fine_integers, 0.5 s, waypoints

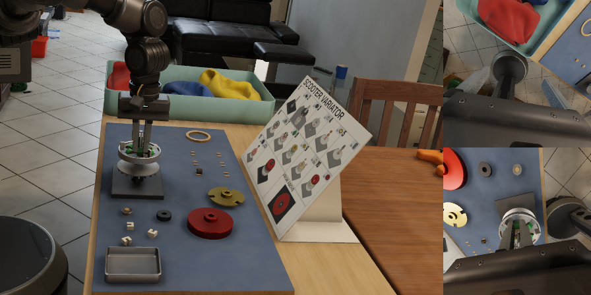R 274 -592 129, 0 0 -100, -93 37 0, 12. L 386 -28 324, 0 0 -100, 0 -100 0, 110. Base. Camera -190 -1580 623, 52 75 -40, 85 -52 13
27386,-59211,12907,-17617,25957,44,1208,38572,-2815,32445,-31394,4,23,11000,0,0,0

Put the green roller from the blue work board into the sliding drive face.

27433,-59206,12578,-17618,25958,35,860,38575,-2821,32444,-31394,4,23,11000,-1,5,-1
